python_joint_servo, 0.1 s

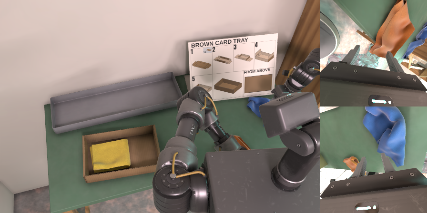R joints 88 38 -98 88 -66 13 -50, 560 -226 112, -4 34 -94, 20 -92 -34, 43. L joints 78 -13 -131 126 -70 -69 98, 324 -25 10, 45 -41 -79, 58 -54 61, 76. Torso joints 804. Base. Camera -242 295 1203, 61 -2 -79, -6 -100 -2
right.servo_j([1.528, 0.661, -1.708, 1.532, -1.159, 0.226, -0.881])
right.gripper.move(0.043)
left.servo_j([1.361, -0.224, -2.287, 2.200, -1.222, -1.200, 1.703])
left.gripper.move(0.076)
torso.move(0.804)
base.move(0.000, 0.000, 0.000)

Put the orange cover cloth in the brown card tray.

right.servo_j([1.530, 0.663, -1.707, 1.534, -1.160, 0.227, -0.880])
left.servo_j([1.326, -0.122, -2.203, 2.153, -1.074, -1.181, 1.413])
left.gripper.move(0.082)
torso.move(0.803)
